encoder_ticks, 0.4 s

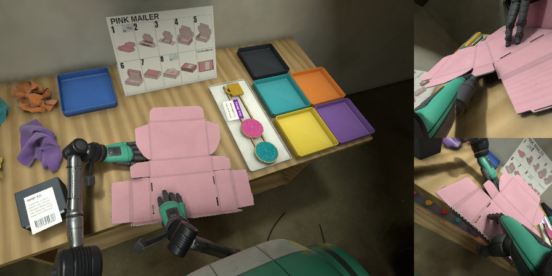R joints 25 0 -54 124 -19 -112 48, 374 50 809, -5 1 -100, 100 -5 -5, 85, tips 14 37 124, 23 128 112, 3 146 109, -16 132 110, -35 118 92. L joints 64 16 -26 47 78 -88 -83, 619 118 770, 0 -20 -98, 2 98 -20, 28, tips 55 -104 75, 26 -141 100, 4 -154 101, -17 -145 97, -40 -122 86. Torso joints 182. Base. Camera 182 103 1654, 45 -29 -84, -35 -93 13
2335,2043,1433,3454,1835,776,2594,85,14,37,124,23,128,112,3,146,109,-16,132,110,-35,118,92,2776,2226,1751,2586,2938,1048,1104,28,55,-104,75,26,-141,100,4,-154,101,-17,-145,97,-40,-122,86,182,0,0,2048

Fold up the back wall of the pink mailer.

2333,2036,1452,3434,1859,771,2585,96,9,13,125,28,134,108,2,146,109,-15,131,110,-35,118,92,2781,2224,1751,2581,2940,1046,1103,28,56,-105,73,26,-143,97,5,-154,100,-18,-145,97,-40,-123,85,182,0,0,2048
